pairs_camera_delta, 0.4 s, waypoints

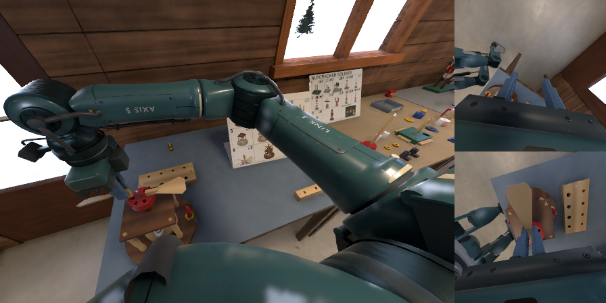R -242 92 350, -1 73 69, -32 -65 69, 8. L -543 166 207, 1 73 69, -73 -47 50, 51. Base. Head -20 43. Camera 548, 0 -73 -69

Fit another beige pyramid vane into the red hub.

R: position x=+1 y=+6 z=+6 rotation rx=-0.2 ry=+0.0 rz=+0.3 grip=-2 | L: position x=+0 y=+1 z=+0 rotation rx=+0.0 ry=+0.5 rz=+0.5 | base forward=+0 left=+0 turn_left=+0.0 | head pan=-0.2 tilt=+0.0
